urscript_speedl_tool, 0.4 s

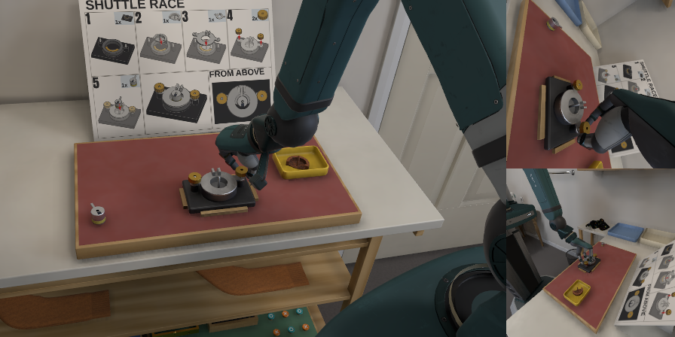R 36 607 770, 19 92 33, -81 -4 59, 10, tips 15 29 124, 15 64 125, 6 44 67. Base. Camera 689, 6 62 79, 100 -9 0

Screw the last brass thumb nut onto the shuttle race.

speedl(in_tool([0.001, 0.000, 0.006, 0.08, 0.16, 0.17]), a=5)
rq_move(255)
set_thumb([-0.002, -0.002, 0.000])
set_index([0.000, -0.003, -0.001])
set_middle([0.000, 0.000, 0.000])
set_base([0.000, 0.000, 0.000])
